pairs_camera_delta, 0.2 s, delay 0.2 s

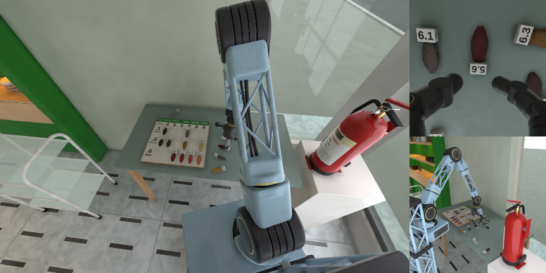R 154 42 1048, 0 62 78, 43 -71 57, 38, tips 0 -32 175, 30 124 157, 0 29 178, -30 125 156. Camera 916, 0 -62 -78

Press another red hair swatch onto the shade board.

position x=+1 y=+14 z=+18 rotation rx=+0.0 ry=+0.1 rz=+0.0 grip=+1 thumb thumb_x=+0 thumb_y=+1 thumb_z=+0 index index_x=+0 index_y=-1 index_z=+1 middle middle_x=+0 middle_y=-1 middle_z=+0 ring ring_x=+0 ring_y=+0 ring_z=+0
